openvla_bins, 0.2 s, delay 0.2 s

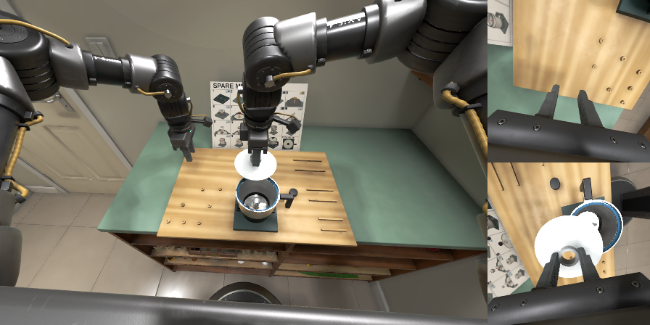R 36 -16 524, 0 64 77, -4 76 -64, 33. L -196 -31 654, 0 65 76, -4 76 -65, 34. Base. Camera 621, 0 -65 -76

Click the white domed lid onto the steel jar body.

129 139 133 128 128 128 0 128 128 128 128 128 128 78 128 128 128
